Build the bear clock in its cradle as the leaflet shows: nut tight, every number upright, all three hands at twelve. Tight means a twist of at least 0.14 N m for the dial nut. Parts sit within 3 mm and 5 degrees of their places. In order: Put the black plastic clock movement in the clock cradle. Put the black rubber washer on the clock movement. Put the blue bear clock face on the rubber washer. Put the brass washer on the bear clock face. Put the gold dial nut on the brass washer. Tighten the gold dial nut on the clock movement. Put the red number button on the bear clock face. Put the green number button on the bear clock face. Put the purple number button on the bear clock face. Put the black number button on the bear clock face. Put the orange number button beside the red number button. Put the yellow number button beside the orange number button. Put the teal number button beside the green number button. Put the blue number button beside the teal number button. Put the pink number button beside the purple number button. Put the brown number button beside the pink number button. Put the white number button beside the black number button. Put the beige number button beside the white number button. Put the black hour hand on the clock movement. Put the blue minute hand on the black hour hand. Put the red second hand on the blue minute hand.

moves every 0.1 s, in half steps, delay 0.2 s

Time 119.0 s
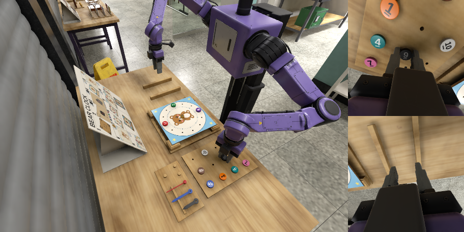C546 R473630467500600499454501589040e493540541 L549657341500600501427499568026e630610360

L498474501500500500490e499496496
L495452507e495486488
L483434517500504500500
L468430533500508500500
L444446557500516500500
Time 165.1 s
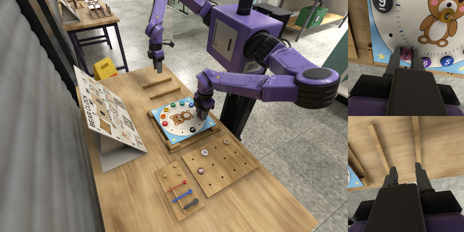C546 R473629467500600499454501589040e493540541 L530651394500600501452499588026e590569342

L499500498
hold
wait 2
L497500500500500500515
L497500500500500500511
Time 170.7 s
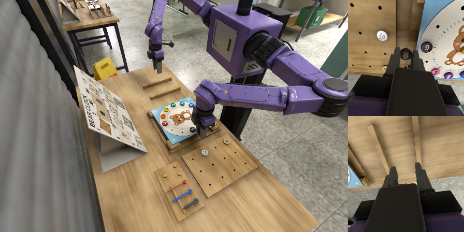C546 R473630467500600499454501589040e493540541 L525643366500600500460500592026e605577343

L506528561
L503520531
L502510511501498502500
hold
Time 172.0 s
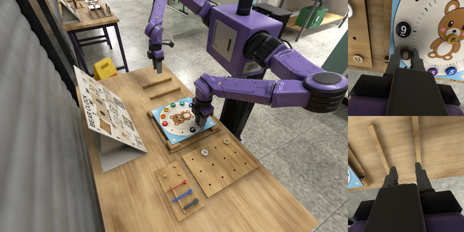C546 R473630467500600499454501589040e493540541 L527649382500600501452499588026e597572342

hold
L502506499
L502502499
hold
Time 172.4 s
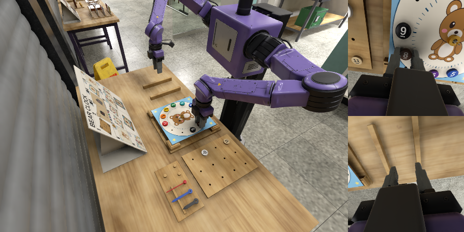C546 R473629467500600499454501589040e493540541 L527650382499600501452499588026e597572342

hold
hold
L502502499499500498515
L502502499499500498511
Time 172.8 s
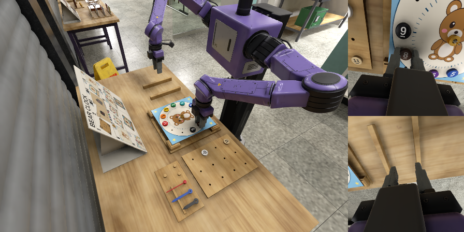C546 R473630467500600499454501589040e493540541 L527650382499600501452499588026e597572342

hold
hold
L500486500
L502462499
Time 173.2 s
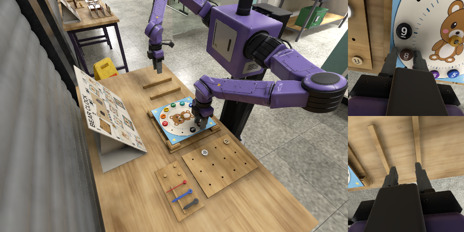C546 R473630467500600499454501589040e493540541 L527651382500600501452500588037e597572342

L502450477500510500500
L504458444500526500500
L507478407502546499500
L507498380502564499500
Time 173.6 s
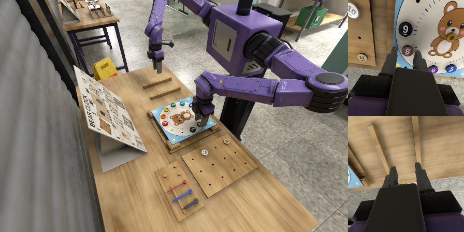C546 R473630467500600499454501589040e493540541 L527645380500600501455499589037e599572342

L507514367500572500500
L506526370499574498500
L506536391499560498500
L505546424
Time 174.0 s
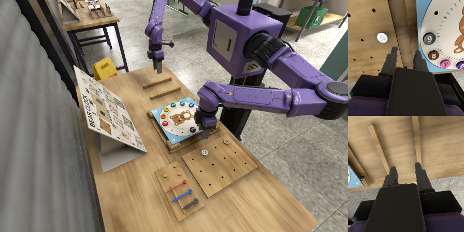C546 R473630467500600499454501589040e493540541 L528644360500600502489498599037e609580343

L503544455497516500500
L503530479
hold
hold
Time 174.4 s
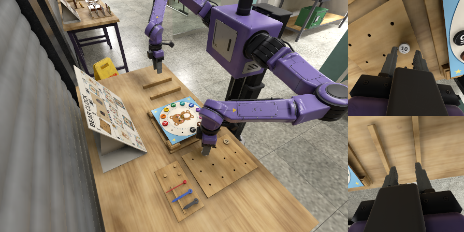C546 R473630467500600499454501589040e493540541 L529651348501600501511499599037e611582344

hold
L500510500
L500520500
L500528500
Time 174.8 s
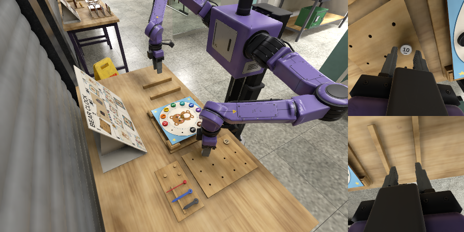C546 R473630467500600499454501589040e493540541 L529652347501600501511499599037e611583344

L500526500
L500518500
hold
hold
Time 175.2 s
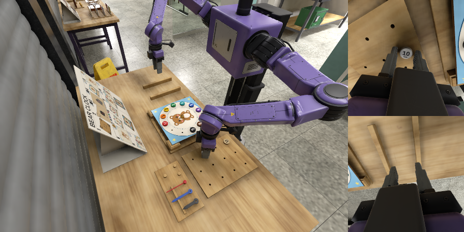C546 R473630467500600499454501589040e493540541 L529656347501600500511499599037e610582344

hold
L500500500500500500484
hold
hold
hold
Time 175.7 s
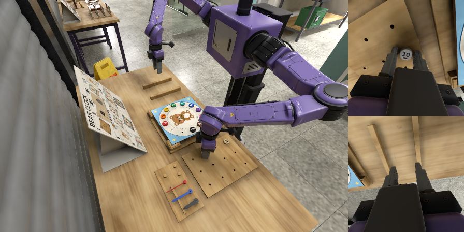C546 R473630467500600499454501589040e493540541 L529657347501600501511499599027e610582344

L500496500
L500474503500500500490
L497450505
L483432517500492500500
L468430533500480500500
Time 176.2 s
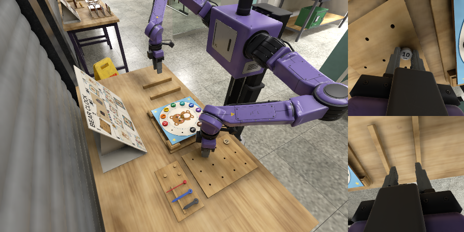C546 R473630467500600499454501589040e493540541 L529655347501600501511499599026e610582344

L442446558500458500500
L422468581500436500500e401420490
L410488594502424499500e377414498
L407500597501422502500
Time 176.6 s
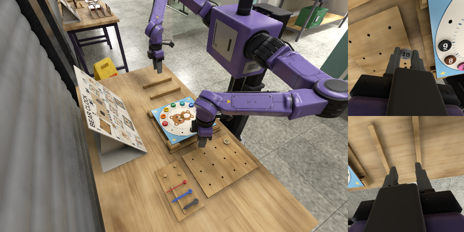C546 R473629467500600499454501589040e493540541 L523644354501600500496500600026e606578343

L423516580503442503500
L446526557503464503500
L471524531503484503500
hold
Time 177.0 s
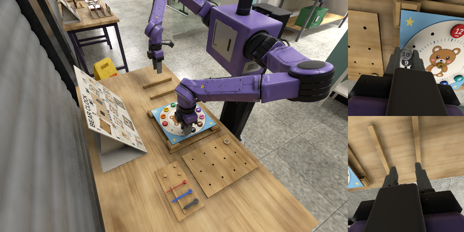C546 R473630467500600499454501589040e493540541 L508645369501600500456500590026e585564344

hold
hold
hold
L500504500500498500500
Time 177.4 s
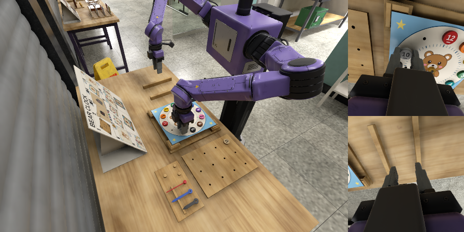C546 R473630467500600499454501589040e493540541 L505647371500600501453499588026e580562345

L502508499
L502512499
L502514499
L500518500
L500518500
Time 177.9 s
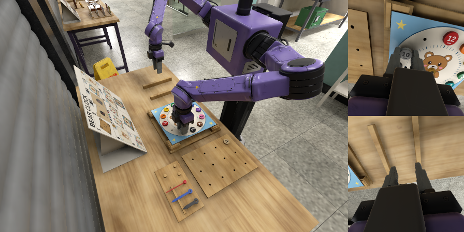C546 R473630467500600499454501589040e493540541 L505648371500600501452499588026e579563345

L501514502
hold
L500506500
L500502500
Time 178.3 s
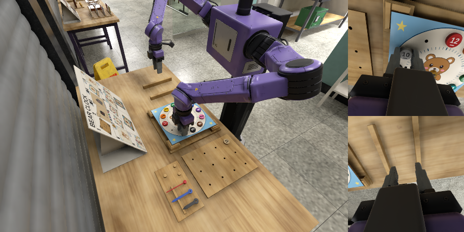C546 R473629467500600499454501589040e493540541 L506650371500600501452499588026e579563345

hold
hold
hold
L500502500500500500514
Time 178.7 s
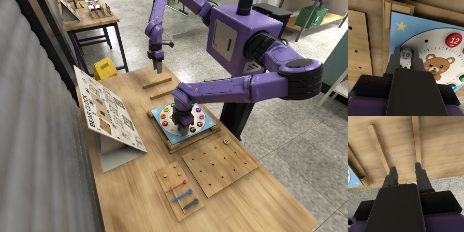C546 R473630467500600499454501589040e493540541 L506650371500600501452499588026e579563345

L498502501500500500511
hold
hold
L501486502
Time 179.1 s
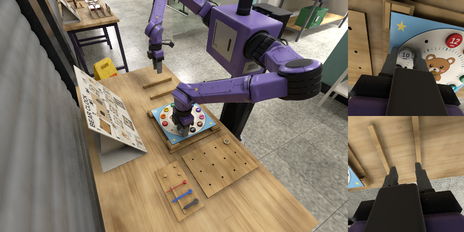C546 R473630467500600499454501589040e493540541 L505651371500600501452499588037e579563345

L503466500
L517454498e534498494
L543458492e557510490
L575472485e592536484
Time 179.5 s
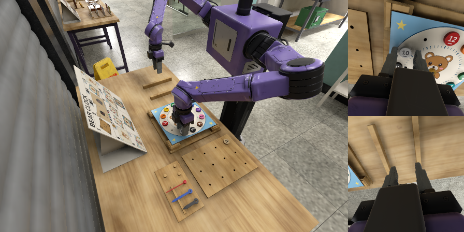C546 R473630467500600499454501589040e493540541 L506647371500600501452499588037e579562345

L601488479499498498500
L618500477
L624508478500496497500
L625510479
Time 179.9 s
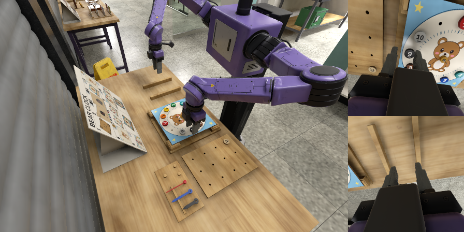C546 R473630467500600499454501589040e493540541 L518643368499600501451499587037e593567342

L624512478
L621516477499498498500
L614524478
L593532483
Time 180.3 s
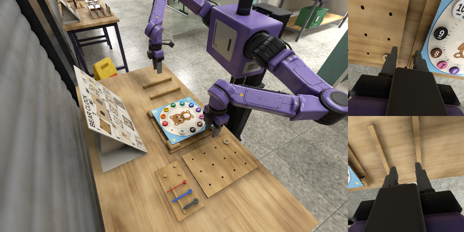C546 R473630467500600499454501589040e493540541 L539644365499600502450498587037e619591348

L566542488
L537540491
hold
hold
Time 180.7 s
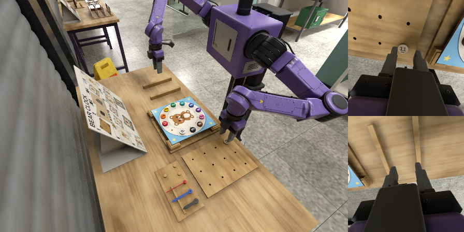C546 R473629467500600499454501589040e493540541 L554650362499600501450499586037e636606363

L503502500
hold
L501500502
L500502500
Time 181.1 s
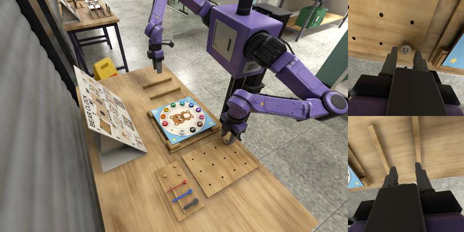C546 R473630467500600499454501589040e493540541 L555652362500600501450499586037e638608365

L500512500
L499520498
L500526500
L500526500500498500500
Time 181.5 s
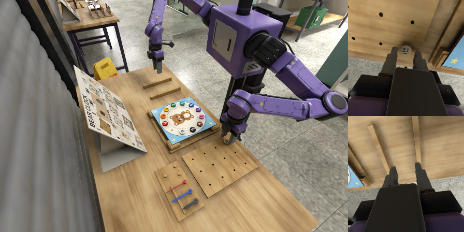C546 R473630467500600499454501589040e493540541 L555653362500600501450499586037e638608365

L501520502
L500510500
hold
hold
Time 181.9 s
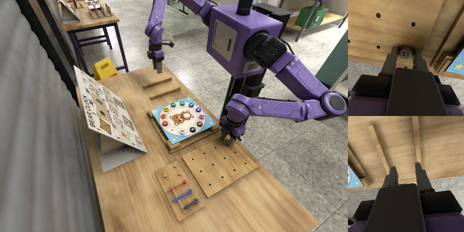C546 R473630467500600499454501589040e493540541 L555657362500600501449499586037e639609366

L500498500500500500484
hold
hold
hold
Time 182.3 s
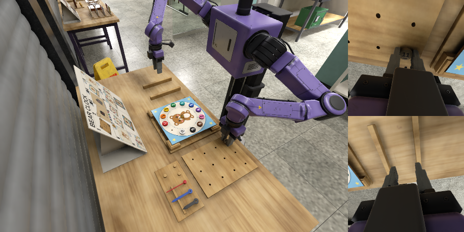C546 R473630467500600499454501589040e493540541 L555657362500600501449499586026e639609366

L500496500
L500476500500500500490e499500498
L498454501
L485436505
L468432509
L432446516500502500500
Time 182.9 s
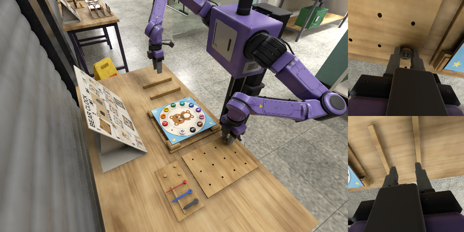C546 R473630467500600499454501589040e493540541 L555654362500600501449499586026e638608366

L401466523
L379484525
L373494525501502502500
L372498526
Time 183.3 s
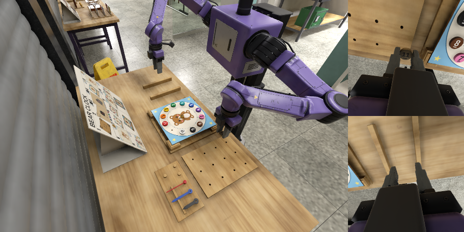C546 R473629467500600499454501589040e493540541 L546644364501600501450500586026e628598354

L372500526500502503500
L370500528500502503500
L369500526
L370502528501504504500
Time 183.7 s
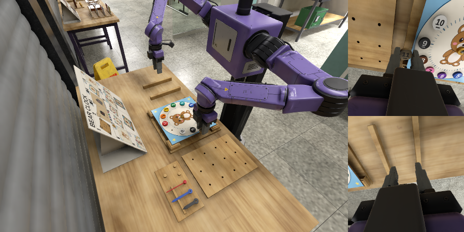C546 R473630467500600499454501589040e493540541 L524643368502600501450500587026e602573342

L378504527e374466535
L402516524e401490530
L431526518
L463524509
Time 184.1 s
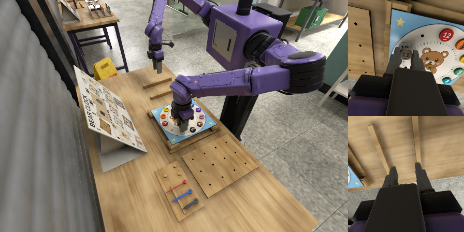C546 R473630467500600499454501589040e493540541 L505644372502600500451500587026e576558347

hold
hold
hold
L500500500
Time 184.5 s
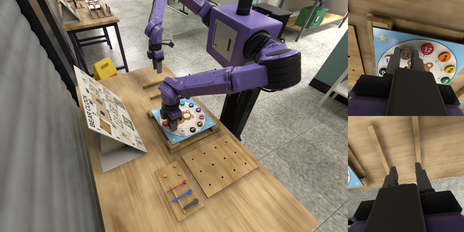C546 R473630467500600499454501589040e493540541 L494647375500600501452500588026e566559350

hold
L500502500
L502506496
L502512496
L502514496
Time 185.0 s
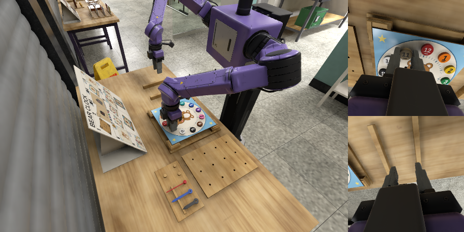C546 R473630467500600499454501589040e493540541 L494647375500600501452499588026e566559350

L500516497
L500518500
L500518500500498500500
hold
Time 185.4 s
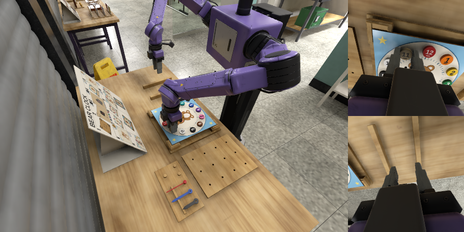C546 R473630467500600499454501589040e493540541 L494649374500600501452499588026e566559350

L500508500
L500504500
hold
L500502500
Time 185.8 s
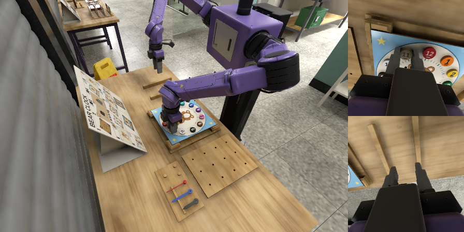C546 R473629467500600499454501589040e493540541 L494650374499600501452499587026e566560350

hold
hold
L500502500500500500514
L500502500500500500511
hold
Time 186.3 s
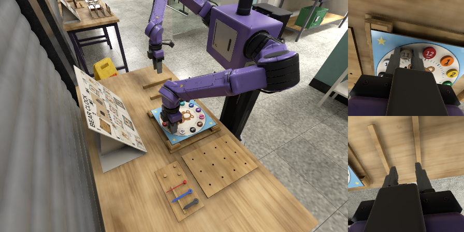C546 R473630467500600499454501589040e493540541 L494650374500600501452499587026e566560350

hold
L502486499
L502464499
L504450480
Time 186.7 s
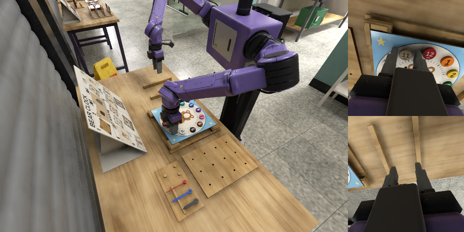C546 R473630467500600499454501589040e493540541 L494651374500600501452499587037e566560350

L512454453e536498487
L520470419e550516478
L529490396
L535502382
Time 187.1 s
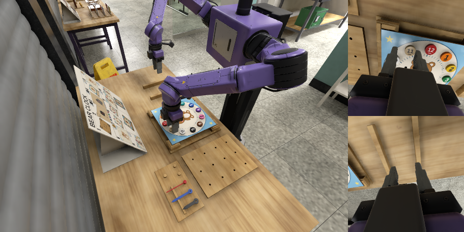C546 R473630467500600499454501589040e493540541 L495643370500600501452499587037e569558349

L537506378
L536504376499502498500
L532502375e538526488
L532502372
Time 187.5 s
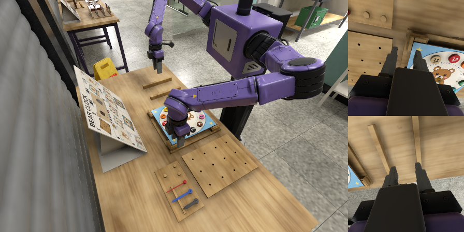C546 R473630467500600499454501589040e493540541 L500643350499600501452499587037e579562345

L532504372
L532504372500500500500
L534504375
L536506376
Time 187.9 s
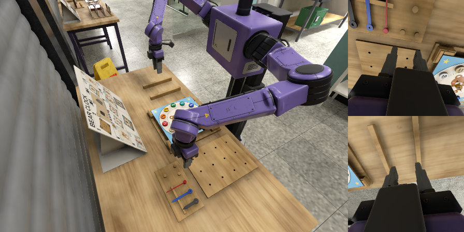C546 R473630467500600499454501589040e493540541 L506644328500600501452499588037e585566343

L537512381
L530522397e483522499
L522534425e482522500
L513536454
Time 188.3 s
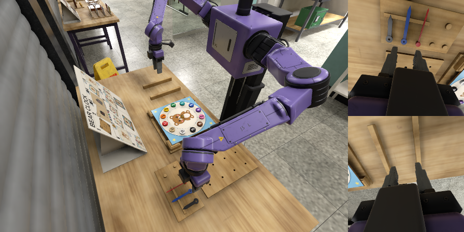C546 R473630467500600499454501589040e493540541 L512645307500600502453498588037e585568343

hold
hold
hold
hold
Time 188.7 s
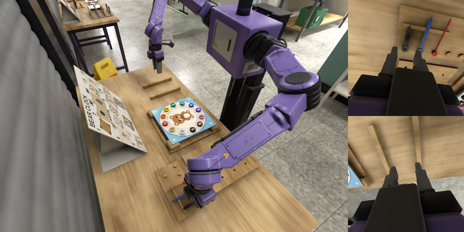C546 R473630467500600499454501589040e493540541 L515650299500600502452499588037e582571343

hold
L500514500500500500493
L502526499
L503534500
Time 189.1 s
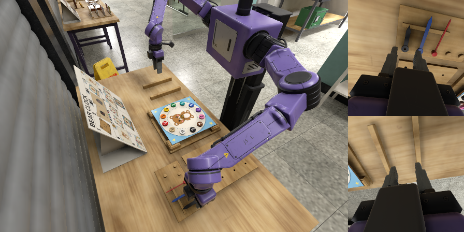C546 R473630467500600499454501589040e493540541 L515650299500600501452499588033e582571343

L502532499
L502522499
hold
hold
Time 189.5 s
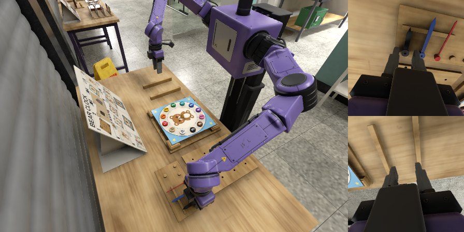C546 R473630467500600499454501589040e493540541 L515656299500600501452499588030e581573343

hold
L501500502500500500481
hold
L500500500
hold
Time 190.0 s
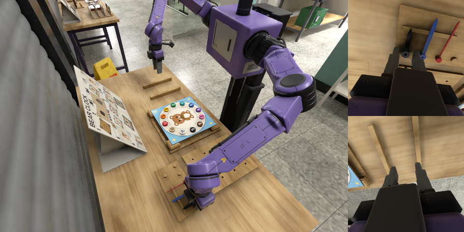C546 R473630467500600499454501589040e493540541 L515656299500600501452499588028e580573343

L500496500
L500476503
L498454504500500500490
L498432513
L496428530
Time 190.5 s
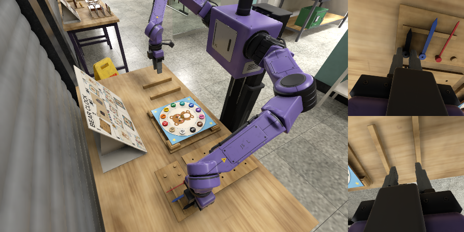C546 R473630467500600499454501589040e493540541 L515656299500600501452499588017e581573343

L494440561
L494460590e548490498
L492480616e544502496
L488492627
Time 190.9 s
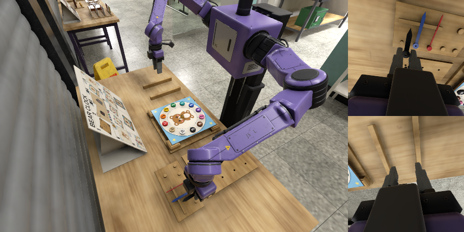C546 R473630467500600499454501589040e493540541 L514644304500600501452499588017e586569343

L489498631
L491500633
L493500633
L492500634
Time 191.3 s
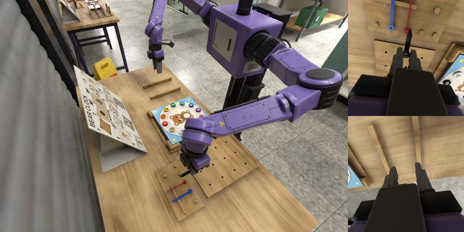C546 R473629467500600499454501589040e493540541 L512642324500600501452499588017e592569342

L491500633
L489500634e474482504
L489500634e466478506
L489500634e457474508
